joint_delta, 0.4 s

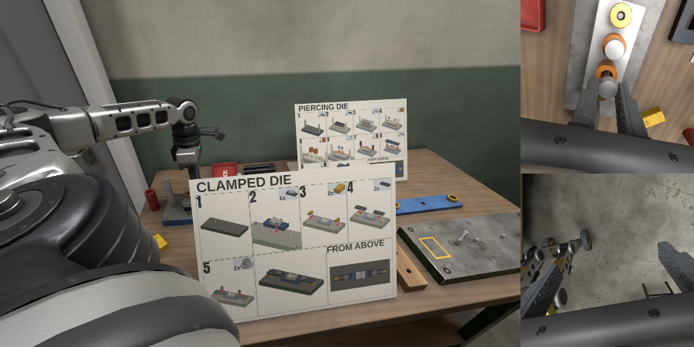R joints 101 -7 62 102 72 115 78, 305 -461 369, 0 0 -100, 0 -100 0, 110. L joints 100 104 -107 90 89 -82 -45, 272 597 121, 0 -2 -100, -52 -85 2, 21. Torso joints 481. Base. Head 52 36. Camera 94 69 521, 50 64 -58, 79 -62 0

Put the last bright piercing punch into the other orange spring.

L510498488496498502499480 B500500500 E500500
